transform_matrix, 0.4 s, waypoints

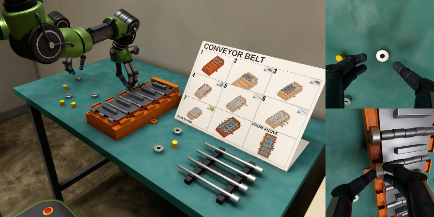R 486 -157 933, 0 -27 -96, 0 -96 27, 9, tips 0 -13 145, 12 13 146, -12 12 146. L 480 208 902, -5 -1 -100, 96 26 -6, 48, tips 0 33 146, 12 -32 146, -12 -32 147. Base. Camera -155 -908 1379, 65 58 -50, 66 -75 0
right matrix: 1.000 -0.001 -0.001 0.486 -0.001 -0.963 -0.271 -0.157 0.000 0.271 -0.963 0.933; gripper: 0.009; thumb: 0.000 -0.013 0.145; index: 0.012 0.013 0.146; middle: -0.012 0.012 0.146
left matrix: -0.261 0.964 -0.055 0.480 0.965 0.260 -0.012 0.208 0.003 -0.056 -0.998 0.902; gripper: 0.048; thumb: 0.000 0.033 0.146; index: 0.012 -0.032 0.146; middle: -0.012 -0.032 0.147
base: 0.000 0.000 0.000

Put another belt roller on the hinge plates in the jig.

right matrix: 1.000 -0.001 -0.001 0.487 -0.001 -0.966 -0.259 -0.157 -0.001 0.259 -0.966 0.930; gripper: 0.000; thumb: 0.000 -0.002 0.140; index: 0.012 0.004 0.142; middle: -0.012 0.000 0.141
left matrix: -0.261 0.964 -0.054 0.479 0.965 0.260 -0.012 0.208 0.003 -0.056 -0.998 0.902; index: 0.012 -0.031 0.146
